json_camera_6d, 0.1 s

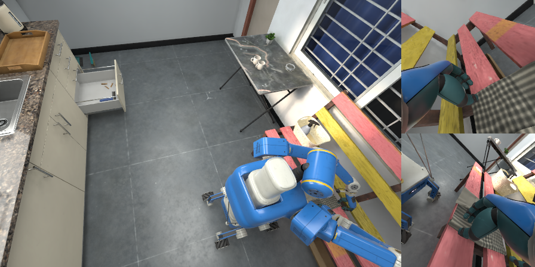R 836 564 1278, -6 53 85, -8 -85 52, 26, tips 15 26 124, 21 68 126, 4 67 125. L 1034 527 1317, -7 54 84, -45 -77 46, 26, tips 15 -26 125, 22 -67 125, 4 -67 125. Base. Camera 1683, 6 -53 -84
{"right": {"position": [0.836, 0.564, 1.278], "rotation": [-0.994, 0.039, -0.099, -0.085, -0.850, 0.520], "gripper": 0.026, "thumb": [0.015, 0.026, 0.124], "index": [0.021, 0.068, 0.126], "middle": [0.004, 0.067, 0.125]}, "left": {"position": [1.034, 0.527, 1.317], "rotation": [-0.891, 0.344, -0.294, -0.448, -0.769, 0.457], "gripper": 0.026, "thumb": [0.015, -0.026, 0.125], "index": [0.022, -0.067, 0.125], "middle": [0.004, -0.067, 0.125]}, "base": [0.000, 0.000, 0.000]}

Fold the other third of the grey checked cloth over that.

{"right": {"position": [0.836, 0.566, 1.277], "rotation": [-0.994, 0.036, -0.104, -0.085, -0.846, 0.527], "gripper": 0.026, "thumb": [0.015, 0.026, 0.124], "index": [0.021, 0.068, 0.125], "middle": [0.004, 0.067, 0.125]}, "left": {"position": [1.034, 0.528, 1.315], "rotation": [-0.891, 0.346, -0.294, -0.449, -0.768, 0.458], "gripper": 0.026, "thumb": [0.015, -0.026, 0.125], "index": [0.021, -0.068, 0.125], "middle": [0.004, -0.068, 0.125]}, "base": [0.000, 0.000, 0.000]}
